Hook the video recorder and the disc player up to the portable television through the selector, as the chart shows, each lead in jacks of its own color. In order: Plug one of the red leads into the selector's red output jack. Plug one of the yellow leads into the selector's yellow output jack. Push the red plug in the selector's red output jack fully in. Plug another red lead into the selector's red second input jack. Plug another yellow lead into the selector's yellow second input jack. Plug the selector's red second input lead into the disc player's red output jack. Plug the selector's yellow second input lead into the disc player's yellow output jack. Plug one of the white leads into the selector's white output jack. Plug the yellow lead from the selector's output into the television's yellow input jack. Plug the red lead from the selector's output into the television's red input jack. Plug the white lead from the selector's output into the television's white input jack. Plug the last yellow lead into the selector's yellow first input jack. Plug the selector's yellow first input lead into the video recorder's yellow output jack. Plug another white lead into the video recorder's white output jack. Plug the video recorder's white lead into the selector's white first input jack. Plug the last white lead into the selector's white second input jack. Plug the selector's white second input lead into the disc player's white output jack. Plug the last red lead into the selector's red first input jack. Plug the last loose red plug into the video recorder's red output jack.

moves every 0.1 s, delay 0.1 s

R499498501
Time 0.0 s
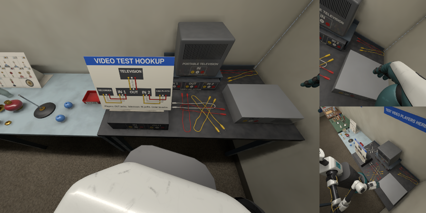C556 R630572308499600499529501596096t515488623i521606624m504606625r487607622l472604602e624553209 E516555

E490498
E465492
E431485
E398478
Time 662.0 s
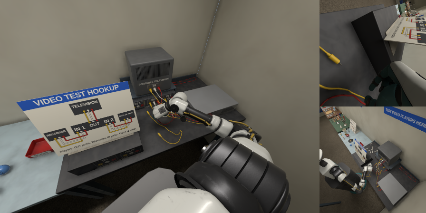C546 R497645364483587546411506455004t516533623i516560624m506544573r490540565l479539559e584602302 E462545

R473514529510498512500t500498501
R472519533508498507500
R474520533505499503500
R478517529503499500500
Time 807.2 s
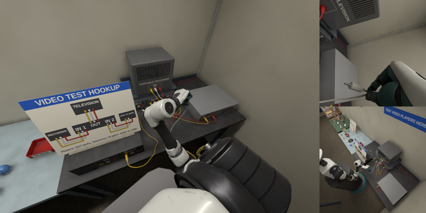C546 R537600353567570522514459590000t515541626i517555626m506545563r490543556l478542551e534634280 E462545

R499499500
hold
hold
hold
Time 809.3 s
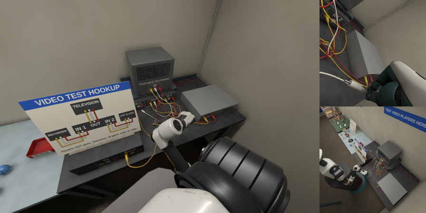C546 R540629336543590510538472588000t515541626i517555626m506545563r490543556l478542551e547635254 E462545

R486518497498502517500
R484517498498503517500t501514496i502485495
R482517498498503517500t501513496i502486495
R481517499498502516500
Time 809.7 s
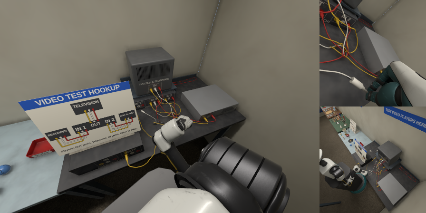C546 R533637335520598507546484587000t515541626i516555626m506545563r490543556l478542551e549634252 E462545

R481518500498502516500
R481518502497502517500
R481518504497503517500
R481517505497503517500t501514496i502485495
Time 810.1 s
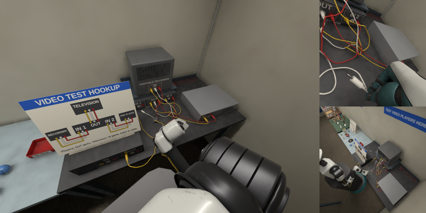C546 R526645335498600503551498586000t515541626i516554626m506545563r490543556l478542551e551633252 E462545

R482519505496503516500t501513496i502486496
R483521505495504515500t501515495i503484494
R487520505495504513500t501516495i503482494
R490517505496504511500t501518494i503481493
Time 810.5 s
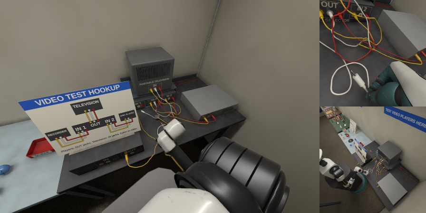C546 R518653337476597499554515583000t515541626i516554626m506545563r490543556l478542551e558632255 E462545

R494512504496503508500t502520493i504479492
R495508503497503506500t501514495i502484494m500501499
R497503501t500512496i501485495
Rm500500501
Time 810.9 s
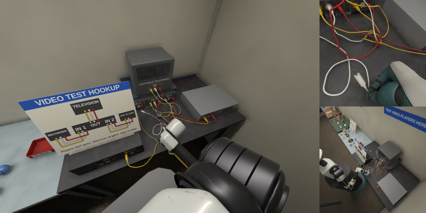C546 R515658339464593495555526579000t515542626i516555627m506545563r490543556l478542551e564630258 E462545

R499499499500500500500
hold
R499499500
hold
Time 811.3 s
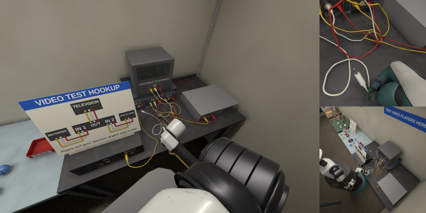C546 R514659339463593495556527579000t515541626i516555626m506545564r490543556l478542551e564630258 E462545

R498499501
R498499502 B499501500
R499499502 B498502500
R499498503 B497502500
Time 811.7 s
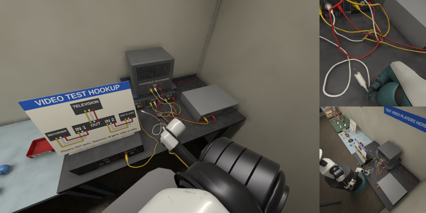C546 R514659339463593494556527579000t515541626i516555626m506545564r490543556l478542551e564630259 E462545

R499498504 B496503500
R499499506 B495504500
R499499507 B494505500
R499498508 B493505500
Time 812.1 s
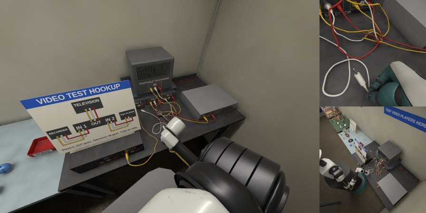C546 R514659341463593495556527579000t515541626i516555626m506545564r490543556l478542551e565629261 E462545

R499498510 B493506501
R499499511 B492506501
R499499512 B491507500
R499499513 B490508500
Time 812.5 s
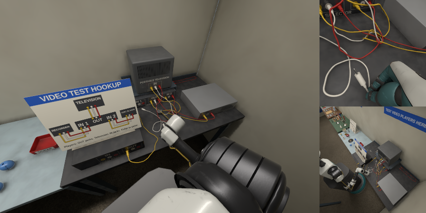C546 R514659345463593494556527579000t515541626i516555626m506545564r490543556l478542551e566629266 E462545

R499499513 B489509500
R499499514 B489509501
R499498515 B488509501
R500498516 B488510501
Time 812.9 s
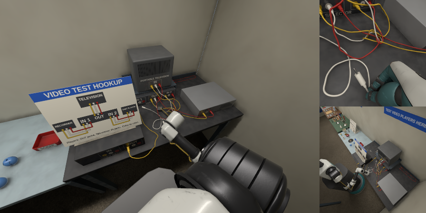C546 R514659351463593495556527579000t515541626i516555626m506545564r490543556l478542551e567628272 E462545

R500498517 B487510500
R499498516 B487510500
R499499517 B486511500
R500499518 B486512501
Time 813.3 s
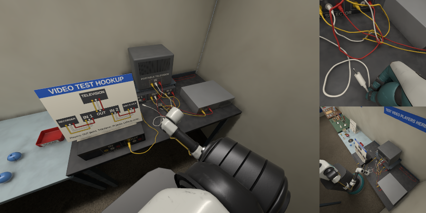C546 R514659358463593494555527579000t515541626i516555626m506545564r490543556l478542551e567626278 E462545

R500498518 B486511501
R499498518 B486511501
R500499518 B486511500
R500499518 B486511500
